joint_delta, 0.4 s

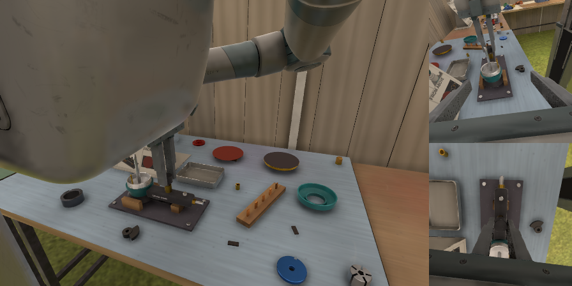R joints 73 -1 -109 121 -114 83 -139, 308 88 103, 0 0 -100, -100 9 0, 26. L joints 56 87 -114 114 163 -43 42, 272 307 129, 0 -91 -41, -100 0 0, 128. Torso joints 870. Base. Camera -105 -228 431, 83 36 -42, 38 -92 -2

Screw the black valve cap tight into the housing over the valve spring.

R496498494494494498498495 B500500500
